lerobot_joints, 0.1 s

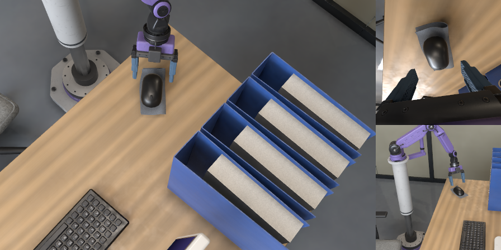R joints 25 -90 57 95 -47 30 114, 370 301 84, 38 -7 -92, 11 99 -3, 90. Camera 874 277 1066, -33 11 -94, 6 99 9
{"j1.pos": 24.6, "j2.pos": -90.4, "j3.pos": 57.3, "j4.pos": 95.1, "j5.pos": -47.1, "j6.pos": 30.4, "j7.pos": 113.9, "grip.pos": 96}

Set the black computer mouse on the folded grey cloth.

{"j1.pos": 23.7, "j2.pos": -89.6, "j3.pos": 52.1, "j4.pos": 97.7, "j5.pos": -44.0, "j6.pos": 32.4, "j7.pos": 110.2, "grip.pos": 100}
